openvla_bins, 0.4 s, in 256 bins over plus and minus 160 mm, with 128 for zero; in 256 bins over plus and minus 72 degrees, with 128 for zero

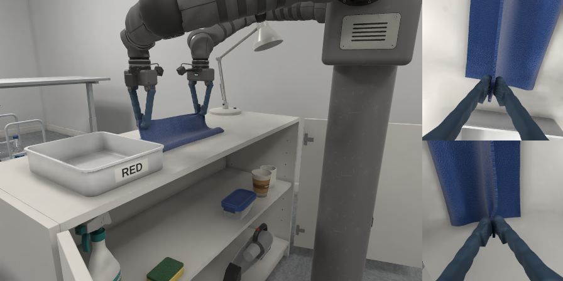R -39 -110 1107, 0 97 26, -81 -15 56, 3. L -209 -53 896, 0 97 26, 81 15 -57, 2. Camera 1035, 0 -97 -26

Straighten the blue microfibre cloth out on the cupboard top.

112 150 146 128 128 128 0 113 150 143 128 128 128 2
